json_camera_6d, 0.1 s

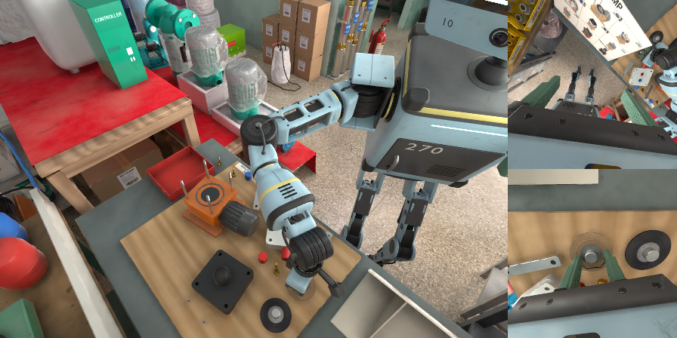R 127 304 709, 4 67 74, -56 63 -54, 38. L 424 8 369, 3 67 74, -96 -19 21, 110. Base. Camera 772, -3 -67 -74
{"right": {"position": [0.127, 0.304, 0.709], "rotation": [0.827, 0.395, -0.400, -0.560, 0.629, -0.539], "gripper": 0.038}, "left": {"position": [0.424, 0.008, 0.369], "rotation": [-0.284, 0.718, -0.636, -0.958, -0.189, 0.214], "gripper": 0.110}, "base": [0.000, 0.000, 0.000]}

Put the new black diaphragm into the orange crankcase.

{"right": {"position": [0.109, 0.303, 0.686], "rotation": [0.827, 0.395, -0.400, -0.560, 0.628, -0.540], "gripper": 0.038}, "left": {"position": [0.424, 0.008, 0.369], "rotation": [-0.284, 0.717, -0.637, -0.958, -0.189, 0.214], "gripper": 0.110}, "base": [0.000, 0.000, 0.000]}
